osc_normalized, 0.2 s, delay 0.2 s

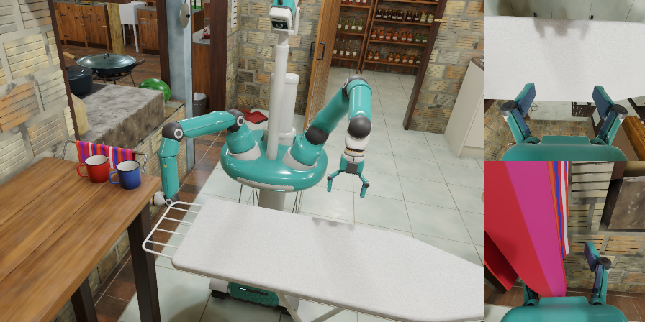R 468 -591 787, 10 -99 -11, -99 -10 0, 70. L 546 322 1059, 18 -1 -98, 0 100 0, 96. Camera 1598 198 1737, -85 -19 -50, -24 97 5

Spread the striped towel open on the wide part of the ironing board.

[0.000, 0.000, 0.000, 0.000, 0.000, 0.000, 0.36, 0.000, 0.000, 0.000, 0.000, 0.000, 0.000, -0.99]
